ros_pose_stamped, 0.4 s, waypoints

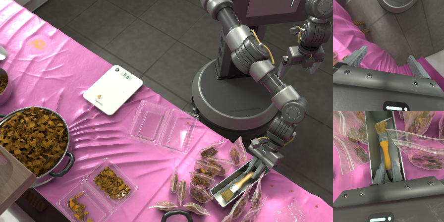R 756 -205 38, 42 -46 -78, -85 -51 -15, 18. L 457 0 220, 0 0 -100, 0 100 0, 110. Camera 1192 -551 1255, -52 5 -85, 12 99 -2
right_pose: {position: {x: 0.7556, y: -0.2046, z: 0.0381}, orientation: {x: 0.809, y: -0.485, z: 0.319, w: 0.096}}
right_gripper: {position: 0.0183}
left_pose: {position: {x: 0.4575, y: 0.0002, z: 0.2199}, orientation: {x: 0.001, y: -1.000, z: 0.000, w: 0.000}}
left_gripper: {position: 0.1100}

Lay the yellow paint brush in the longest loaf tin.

right_pose: {position: {x: 0.7578, y: -0.2028, z: 0.0241}, orientation: {x: 0.808, y: -0.485, z: 0.319, w: 0.096}}
right_gripper: {position: 0.0323}
